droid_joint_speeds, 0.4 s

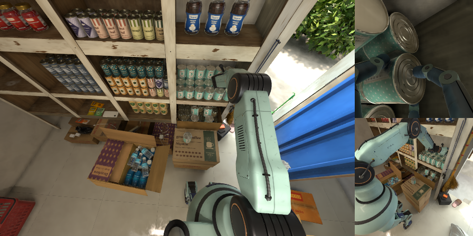R joints 1 61 65 71 -41 13, 791 -169 499, 69 -63 -36, -47 -76 45, 53, tips 0 -49 146, 7 2 144, -40 24 146. Torso joints 288. Base. Camera 40 213 1079, 53 2 -85, 4 -100 0

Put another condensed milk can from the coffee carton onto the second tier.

[0.00, 0.00, 0.00, 0.00, 0.00, 0.00, 0.58, 0.003, -0.074, 0.015, 0.026, 0.017, 0.010, -0.085, 0.076, 0.036, 0.000, 0.000, 0.000, 0.000]
